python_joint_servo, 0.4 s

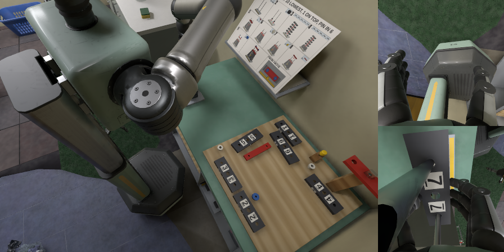R joints 104 -15 -118 80 -61 19 22, 458 123 1018, 0 0 -100, -96 27 0, 49, tips 0 -45 145, 23 22 147, 0 22 146, -23 23 147. L joints -1 24 -106 22 0 11 -89, -22 362 471, -17 -12 -98, 96 -25 -13, 126, tips 0 76 145, 23 -74 147, 0 -74 147, -23 -74 147. Torso joints 859. Base. Camera -36 -481 1701, 34 38 -86, 77 -64 2
right.servo_j([1.815, -0.268, -2.064, 1.391, -1.067, 0.335, 0.382])
right.gripper.move(0.049)
right.move_thumb(0.000, -0.045, 0.145)
right.move_index(0.023, 0.022, 0.147)
right.move_middle(0.000, 0.022, 0.146)
right.move_ring(-0.023, 0.023, 0.147)
left.servo_j([-0.018, 0.419, -1.857, 0.381, 0.000, 0.190, -1.562])
left.gripper.move(0.126)
left.move_thumb(0.000, 0.076, 0.145)
left.move_index(0.023, -0.074, 0.147)
left.move_middle(0.000, -0.074, 0.147)
left.move_ring(-0.023, -0.074, 0.147)
torso.move(0.859)
base.move(0.000, 0.000, 0.000)

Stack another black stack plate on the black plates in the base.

right.servo_j([1.647, -0.299, -2.132, 1.290, -1.031, 0.225, 0.328])
right.gripper.move(0.034)
right.move_thumb(0.000, -0.018, 0.141)
right.move_index(0.023, 0.007, 0.142)
right.move_middle(0.000, 0.010, 0.142)
right.move_ring(-0.023, 0.009, 0.142)
left.servo_j([-0.018, 0.420, -1.857, 0.384, 0.001, 0.189, -1.562])
